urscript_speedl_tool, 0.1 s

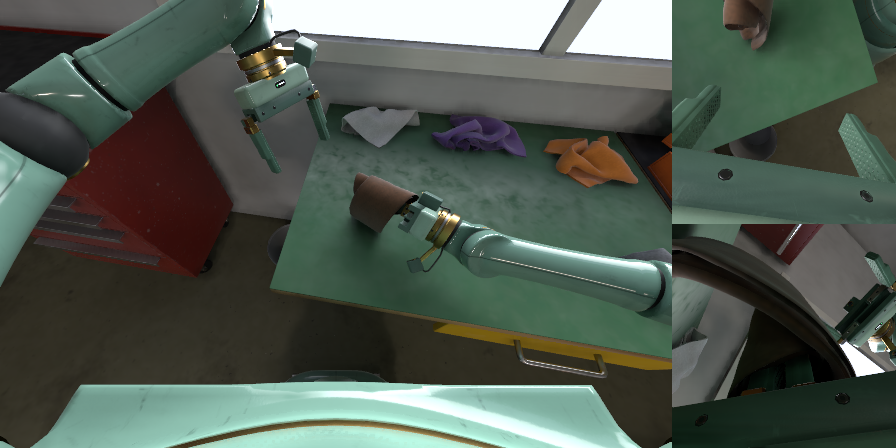R 82 373 312, -80 0 60, -47 -63 -62, 5. L -65 297 353, 31 91 -29, -68 0 -73, 109. Base. Head 0 57. Camera 1280, 0 84 54, 100 0 0

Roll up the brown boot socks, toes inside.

speedl(in_tool([-0.004, -0.002, -0.010, 0.00, 0.00, 0.00]), a=5) # right
rq_move(255) # right
speedl(in_tool([0.000, 0.000, 0.000, 0.00, 0.00, 0.00]), a=5) # left
rq_move(3) # left
set_base([0.000, 0.000, 0.00])
set_head([0.00, 0.00])
